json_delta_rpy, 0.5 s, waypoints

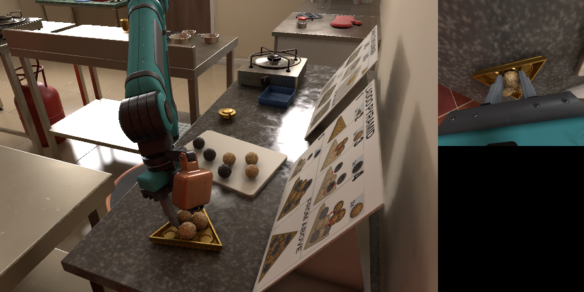R 621 -14 33, 22 19 -96, -59 81 2, 34. Camera 1147 -57 528, -82 20 -53, 25 97 -2

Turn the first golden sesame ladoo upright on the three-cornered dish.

{"arm": {"position": {"x": 0.0, "y": 0.0, "z": -4.0}, "rotation": {"roll": 3.9, "pitch": -2.6, "yaw": -1.1}, "grip": 0.27}}
